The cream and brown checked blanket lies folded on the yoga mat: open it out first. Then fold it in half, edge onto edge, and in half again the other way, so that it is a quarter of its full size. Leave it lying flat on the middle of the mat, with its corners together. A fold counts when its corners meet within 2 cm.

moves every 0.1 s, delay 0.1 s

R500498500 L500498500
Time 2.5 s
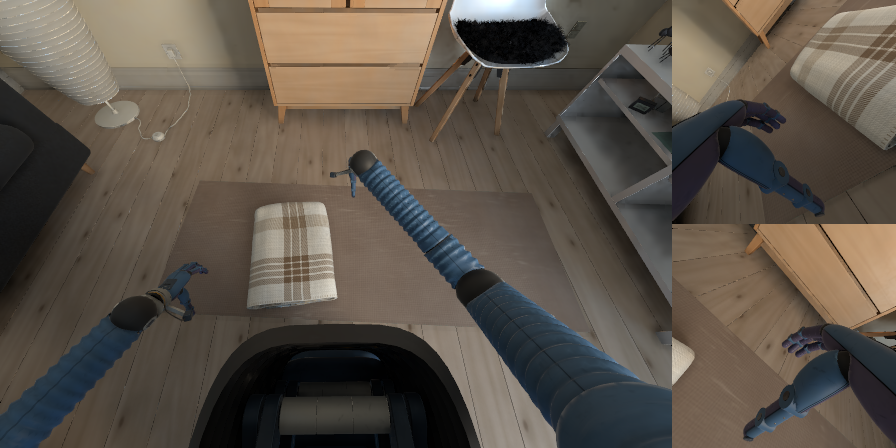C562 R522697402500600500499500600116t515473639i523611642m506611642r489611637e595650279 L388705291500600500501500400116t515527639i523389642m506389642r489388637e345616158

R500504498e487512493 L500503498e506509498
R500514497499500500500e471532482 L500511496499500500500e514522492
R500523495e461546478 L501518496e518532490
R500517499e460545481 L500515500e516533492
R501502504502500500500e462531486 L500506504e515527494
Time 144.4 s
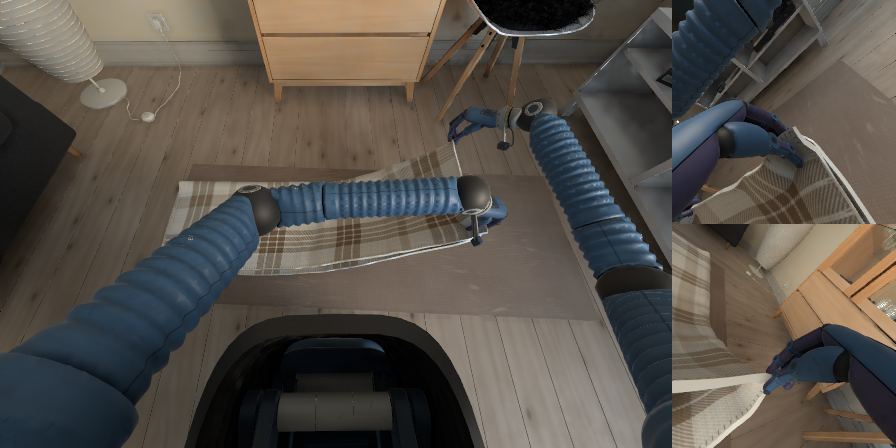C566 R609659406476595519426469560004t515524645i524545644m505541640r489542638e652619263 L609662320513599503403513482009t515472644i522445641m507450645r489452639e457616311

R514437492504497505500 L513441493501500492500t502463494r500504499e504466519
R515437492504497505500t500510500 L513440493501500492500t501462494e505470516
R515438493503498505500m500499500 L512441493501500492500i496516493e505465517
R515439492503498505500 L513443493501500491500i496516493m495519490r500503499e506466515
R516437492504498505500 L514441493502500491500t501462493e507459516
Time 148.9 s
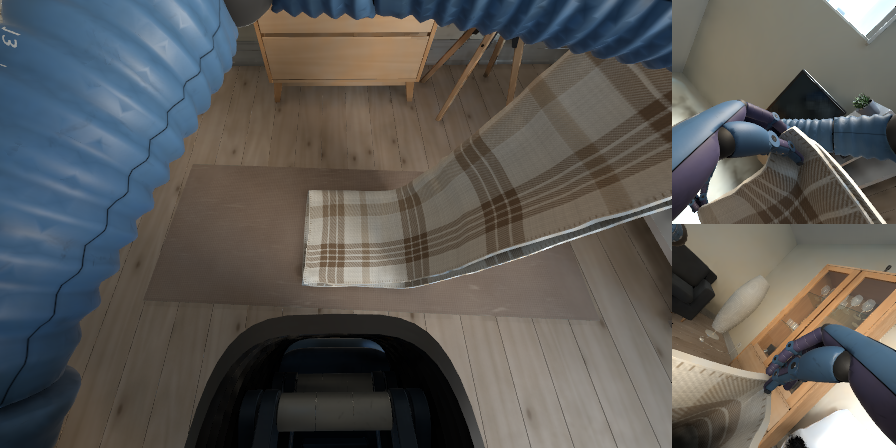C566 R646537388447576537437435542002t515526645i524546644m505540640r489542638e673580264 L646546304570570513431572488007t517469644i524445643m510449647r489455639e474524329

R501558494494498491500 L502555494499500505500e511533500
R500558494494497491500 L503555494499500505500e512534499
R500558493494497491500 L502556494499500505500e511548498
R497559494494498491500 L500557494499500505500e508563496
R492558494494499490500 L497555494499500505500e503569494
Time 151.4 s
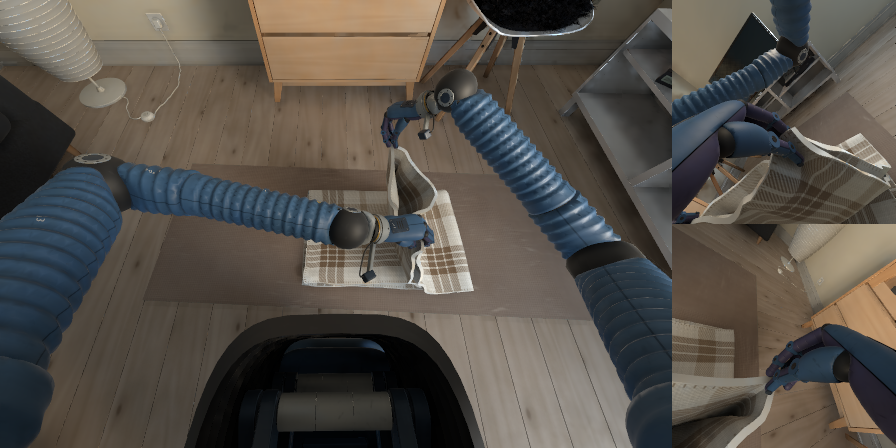C566 R544645383499600501421498561001t512526645i524544643m505540640r489542638e641619278 L553650301545589508412545485008t517471644i524446642m510450646r489457638e391597312

R452540500498502497500 L455537500500502501500e462503476
R455542501499502497500 L457540501500502501500
R458545500499502497500 L459543501499502500500
R460546500499502497500 L460544501500502500500
R461548500499502498500 L462545500500503499500
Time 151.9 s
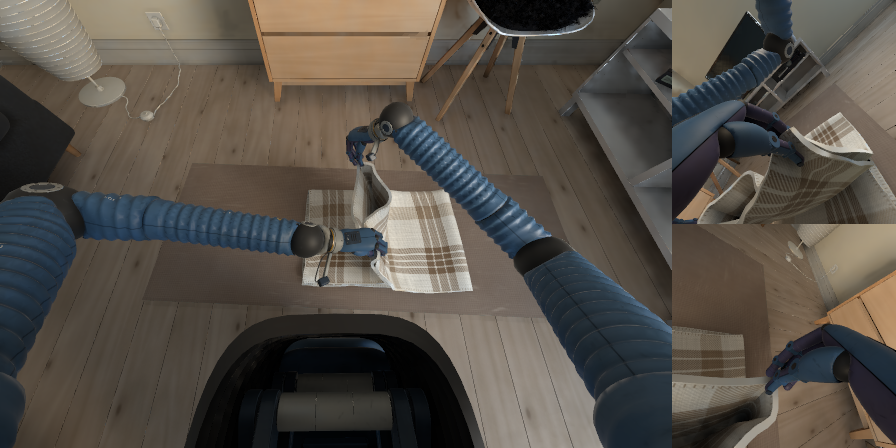C566 R520669384504600497424505564001t512526645i524544643m505540640r489542638e622630283 L530672301545589506412546487008t517471644i524446642m510450646r489457638e370600297

R462550500499503498500 L464547500500503499500
R463550500499503498500 L465547501500503499500
R464549500499502498500e460513503 L465547501500502499500
R464549500499502498500e459511503 L465547501500502499500r500501500
R464548500499503498500 L466546500500502499500
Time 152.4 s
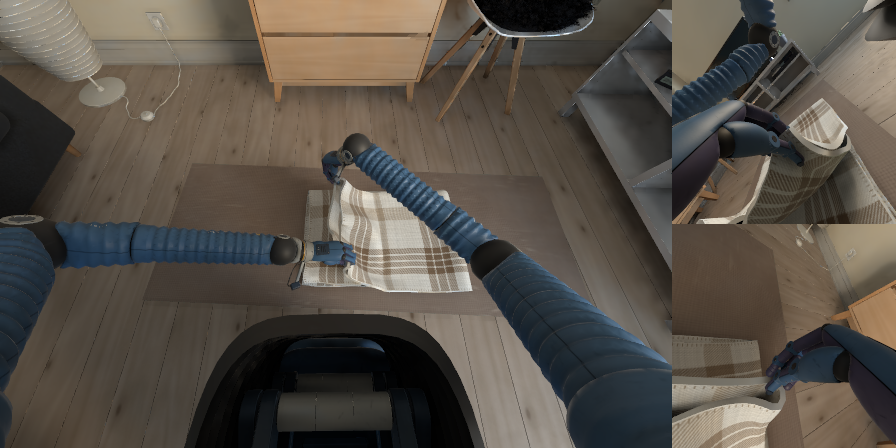C566 R501697384508599493427511567001t512526645i524544643m505540640r489542638e601639285 L511699302548588504413548491008t517471644i524446642m510450646r489457638e359606284

R467544499499502498500 L470541500500502499500
R472537500500502499500 L474535500501502500500e498513485
R480525501500501499500 L481524501501502500500
R487516500 L488516500
R494506500 L494507500
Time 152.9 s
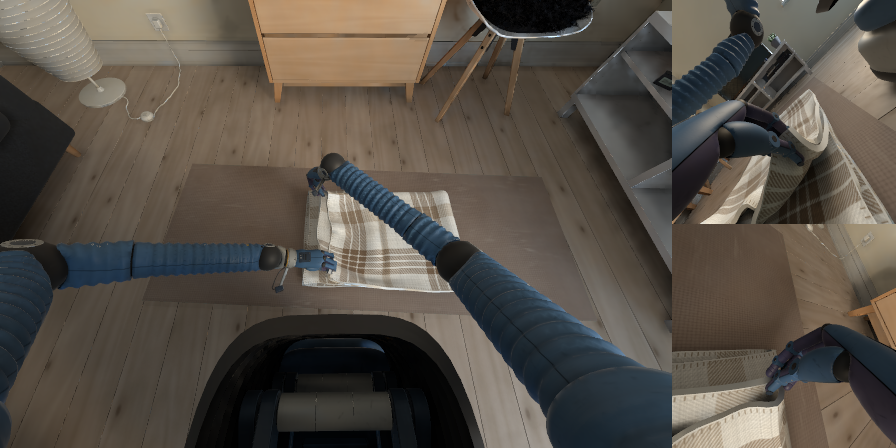C566 R486718384511599490429514569001t511526645i524543643m505540640r489542638e582644286 L497718302550586503414550495008t518471644i524446642m510450646r489457638e356612274

R498501499
hold
R501498500500501500500
R500498500
hold
R500497500
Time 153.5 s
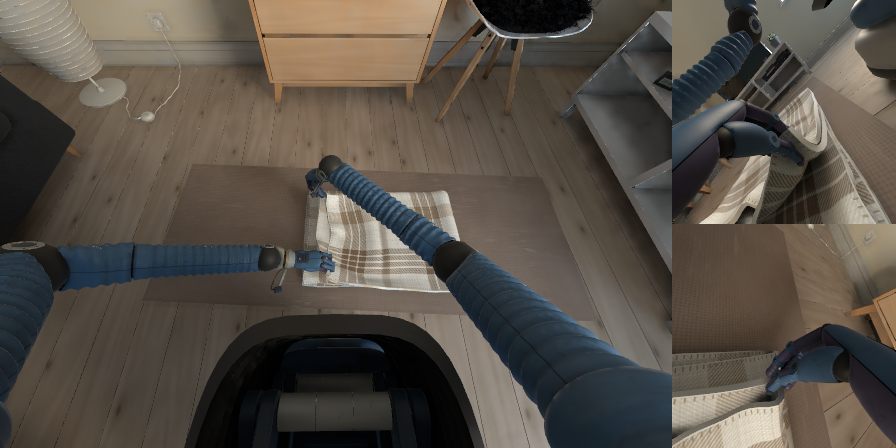C565 R485720384511599490430514570001t511526645i524543643m505540640r489542638e580644286 L496719302550586503414550495008t518471644i524446642m510450646r489457638e356613274

hold
R501497500
hold
hold
hold
R494505501499499499500 L496504500500500497500
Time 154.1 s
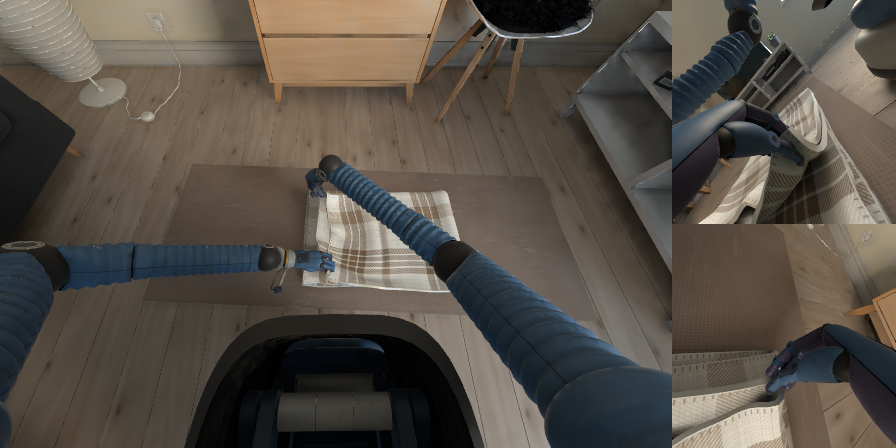C565 R486719384511599490430514570001t511526645i524543643m505540640r489542638e580644286 L496719302550587503414550495008t518471644i524446642m510450646r489457638e356613274

R488512502498498498500 L491510501500500494500
R485515502498498498500 L489515500501500492500
R486515502498498498500 L490514501501500491500
R485515502498498497500 L490514500501500491500
R485514502498499497500 L490513501501500492500
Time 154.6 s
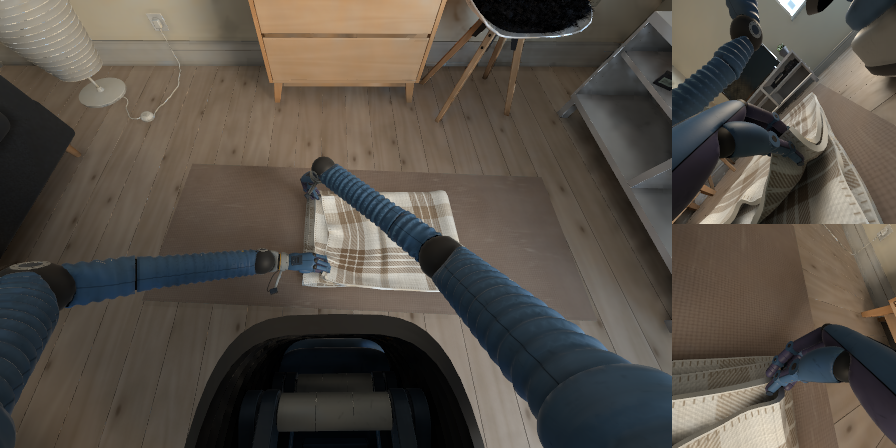C566 R480727385515598487428520567001t511525645i524543643m505540640r489542638e571643289 L492726302561579503421561495007t518470644i524445642m510450647r489457638e356619266

R485513502498499498500 L491513500501500493500
R487513501498498498500 L493511500500500493500
R492507500 L496506501
hold
L500498500501500500500
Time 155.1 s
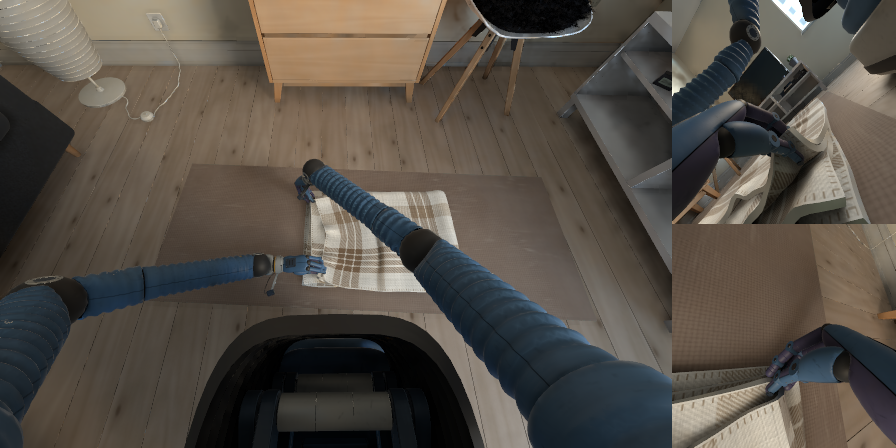C565 R474734386519597484428525564002t511525644i524544644m505540640r489542638e558640292 L489731303569572504428570495007t518469644i524445642m510450647r489457638e358626260

hold
L500499500
R499497500
hold
hold
R498498501 L501498500t500463493m495516491
